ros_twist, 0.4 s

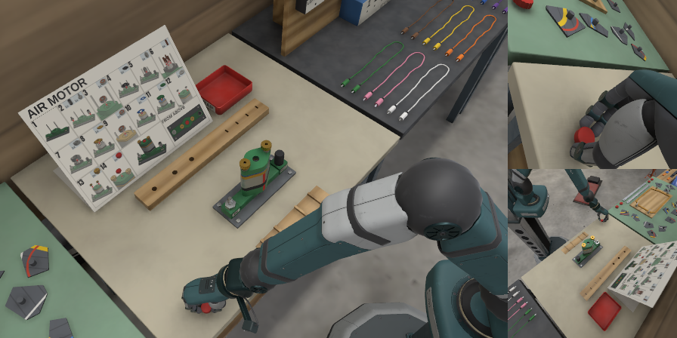R 610 -60 21, 2 0 -100, 99 -14 2, 19, tips 15 26 125, 21 60 126, 4 60 125. Base. Camera 514 238 964, -2 -58 -82, -100 3 0

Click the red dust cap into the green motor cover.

twist: {linear: {x: 0.000, y: 0.000, z: 0.017}, angular: {x: 0.00, y: 0.00, z: 0.00}}
gripper: {position: 0.002}
thumb: {thumb_x: 0.002, thumb_y: 0.024, thumb_z: -0.007}
index: {index_x: 0.000, index_y: -0.006, index_z: -0.004}
middle: {middle_x: 0.001, middle_y: -0.011, middle_z: -0.003}
cmd_vel: {linear: {x: 0.000, y: 0.000}, angular: {z: 0.000}}
